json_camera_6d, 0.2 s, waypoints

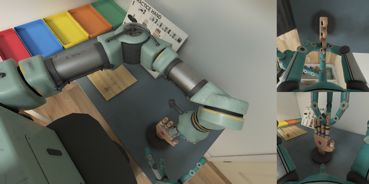R 118 224 496, 16 -87 47, 79 40 46, 142, tips 0 -109 127, 96 55 129, -96 55 129. L 152 149 491, -12 46 88, 29 -83 47, 10, tips 0 13 146, 11 -6 145, -12 -7 146. Base. Camera 690, 11 -46 -88
{"right": {"position": [0.118, 0.224, 0.496], "rotation": [0.589, -0.303, -0.749, 0.792, 0.399, 0.462], "gripper": 0.142, "thumb": [0.000, -0.109, 0.127], "index": [0.096, 0.055, 0.129], "middle": [-0.096, 0.055, 0.129]}, "left": {"position": [0.152, 0.149, 0.491], "rotation": [-0.950, -0.310, 0.036, 0.290, -0.831, 0.474], "gripper": 0.010, "thumb": [0.000, 0.013, 0.146], "index": [0.011, -0.006, 0.145], "middle": [-0.012, -0.007, 0.146]}, "base": [0.000, 0.000, 0.000]}

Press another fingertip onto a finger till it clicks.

{"right": {"position": [0.119, 0.224, 0.496], "rotation": [0.588, -0.304, -0.749, 0.793, 0.399, 0.460], "gripper": 0.142, "thumb": [0.000, -0.109, 0.127], "index": [0.095, 0.055, 0.129], "middle": [-0.095, 0.055, 0.129]}, "left": {"position": [0.150, 0.151, 0.497], "rotation": [-0.949, -0.312, 0.033, 0.290, -0.831, 0.474], "gripper": 0.000, "thumb": [-0.001, -0.002, 0.138], "index": [-0.005, 0.002, 0.136], "middle": [0.006, 0.005, 0.134]}, "base": [0.000, 0.000, 0.000]}
